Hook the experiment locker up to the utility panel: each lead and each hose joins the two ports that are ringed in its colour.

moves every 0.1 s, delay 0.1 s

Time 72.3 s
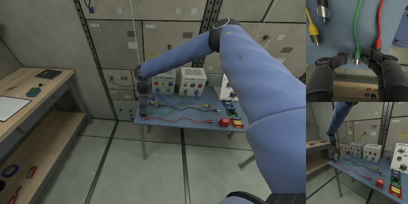C545 R481684409497600501497501400028t500474677i515524678m485524678e570540379

hold
hold
hold
hold
Rt500508500i500492500m500493500
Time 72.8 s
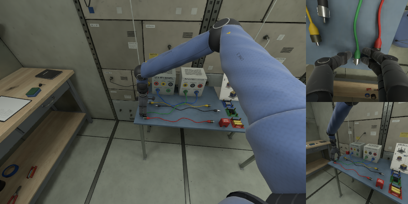C545 R481684409497600501497501400028t500474677i515524678m485524678e570540379

R500501499t500502500i500499500m500499500
Rt500507498i500494499m500495499
Rt500513495i500490497m500490497
Rt500518493i500486495m500486495
hold
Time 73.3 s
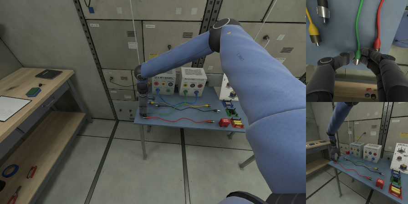C545 R481684409497600501497501400013t500482675i515516677m485520678e570540379

Ri500490496
Rm500486495
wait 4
R500494500
R502486501500501500500
R508480505500508500500
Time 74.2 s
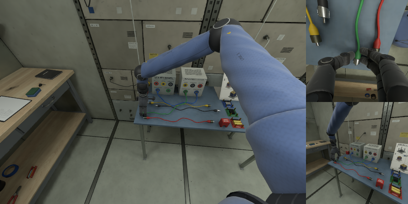C545 R481684409497600501497501400012t500483675i515516677m485520677e571540379

R515477509500515500500
R520478513500518500500
R522481514500518500500
R524485515500518500500e523494495
R524486516500518500500e522495495
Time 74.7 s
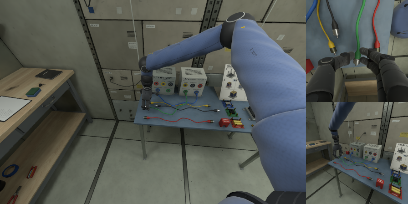C545 R490672415497600502472501404012t500483675i515516677m485520677e581535377

R524487517500518500500e522497495
R525489518500519500500e524498494
R525491519501519500500e523499494
R525493518501518500500e520502495
R526494518500518500500e519501495
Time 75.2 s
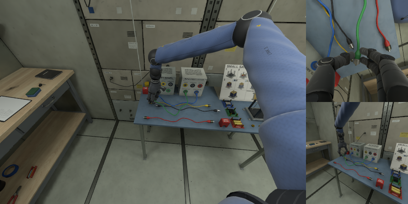C545 R503666425496600504441501419012t500483675i515516677m485520677e592534375

R526495519500518500500
R525496519501518500500
R525498519501518500500
R525500519501518500500
R525502520501518500500
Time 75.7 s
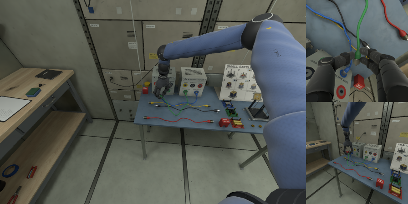C545 R517664436497600505417500444012t500483675i515516677m485520677e600536373

R523505520501518500500e509509498
R523508521501519500500e506509499
R519512520501519500500e501511501
R515514517501518500500
R509514512501518499500
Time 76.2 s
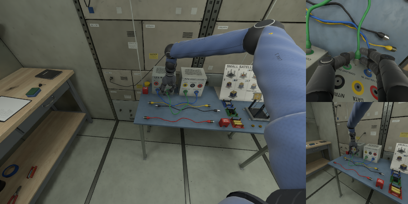C545 R529667448498600506403500476012t500483675i515516677m485520677e603541372

R504511507501517499500
R500506502501510500500
R500502500
hold
hold
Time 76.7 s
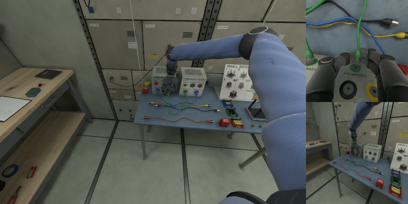C545 R532672452500600507400500498012t500483675i515516677m485520677e602546373

R499501502
R499503504
R498504506
R498504506
R499503505
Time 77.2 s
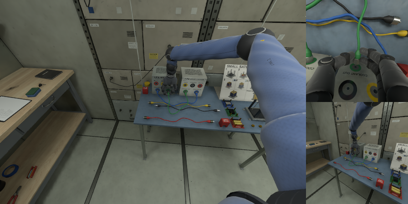C545 R532673454500600507400500498012t500483675i515516677m485520677e600547374

R499502504
R499502504
R500502503
R500501503
R500500503
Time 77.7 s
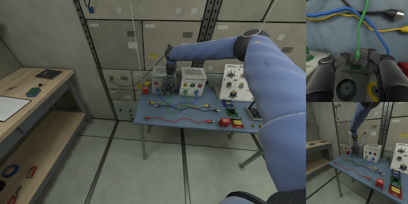C545 R532675457500600507400500498012t500483675i515516677m485519677e598548374

hold
hold
R499500503t500517492i500487495m500484494
R499500505t500523489i500482493m500479492
R500500506t500524488i500482492
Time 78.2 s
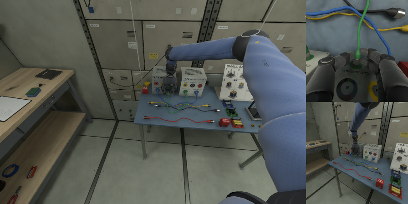C545 R532675458500600507400500498012t500483675i515516677m485519677e597549375

R500499507i500481492m500479492
R500499508t500524488
R500499509
hold
R499500505
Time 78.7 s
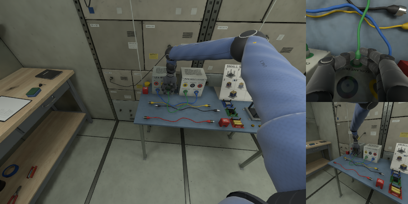C545 R533675460500600507400500498011t500484675i515516677m485519677e596549376

R499500503
R499500501
R499500500
R498500498
hold
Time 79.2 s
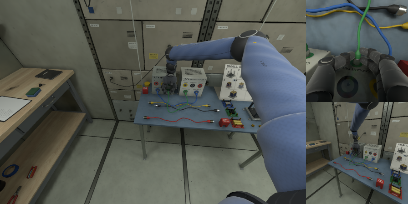C545 R533675460500600507400500498011t500484675i515515677m485519677e596549375

hold
Ri500482492
Rt500516493i500488495m500485494
R499499499t500502499i500500499m500496498
Rt500492501i500508501m500504500
Rt500491501i500509501m500505500
Rt500491502i500508502m500505501
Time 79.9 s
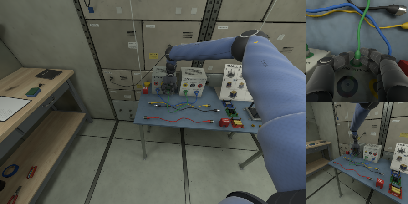C545 R532674459500600507400500498019t500479675i515520677m485521678e597549375

R499499498t500496501i500504501
R499492496i500501500m500501500
R500485494500502500500t500501500e507488497
R506482489500508500500e513488495
R514484484500514500500
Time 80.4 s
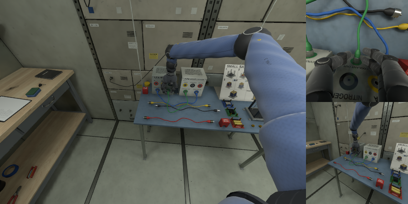C545 R533670458500600507400500501028t500474677i515525678m485525678e598546374

R526487479499517500500
R535490477499518500500
R539493477499518501500
R540494478499518501500
R541496478499518500500e537499481
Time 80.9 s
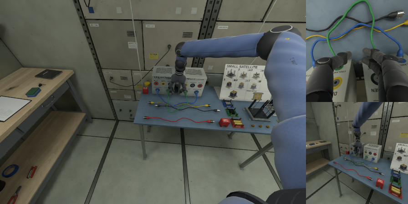C545 R550664447501600507405499532028t500474677i515525678m485525678e616544367

R541497478499518500500e536500480
R542498478499518500500e537503478
R543500478499518500500e536504477
R542501479499518500500e533502477
R541501480499518500500
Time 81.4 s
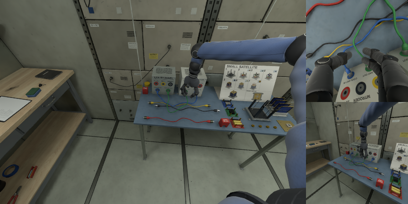C545 R573664436502600505422499562028t500474677i515525678m485525678e636544356

R541502479499518500500
R542503479500518500500
R542505480500518500500
R542505480499518500500e529505473
R542507480499518500500e527505473
